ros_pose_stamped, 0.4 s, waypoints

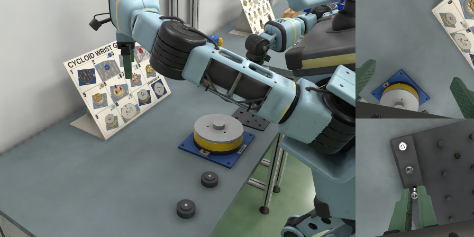R 398 -292 54, 0 0 -100, -100 0 0, 10. L 618 188 302, 0 0 -100, 60 -80 0, 110. Base. Camera 12 855 688, 46 -70 -54, -84 -54 0
right_pose: {position: {x: 0.3980, y: -0.2924, z: 0.0543}, orientation: {x: -0.706, y: 0.709, z: 0.002, w: 0.001}}
right_gripper: {position: 0.0098}
left_pose: {position: {x: 0.6182, y: 0.1881, z: 0.3016}, orientation: {x: 0.949, y: 0.315, z: -0.001, w: 0.002}}
left_gripper: {position: 0.1095}
base: {forward: 0.0000, left: 0.0000, turn_left: 0.000}

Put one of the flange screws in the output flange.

right_pose: {position: {x: 0.3979, y: -0.2727, z: 0.0857}, orientation: {x: -0.706, y: 0.708, z: 0.002, w: 0.000}}
right_gripper: {position: 0.0000}
left_pose: {position: {x: 0.6183, y: 0.1881, z: 0.3015}, orientation: {x: 0.949, y: 0.315, z: -0.001, w: 0.002}}
base: {forward: -0.0002, left: -0.0001, turn_left: 0.000}
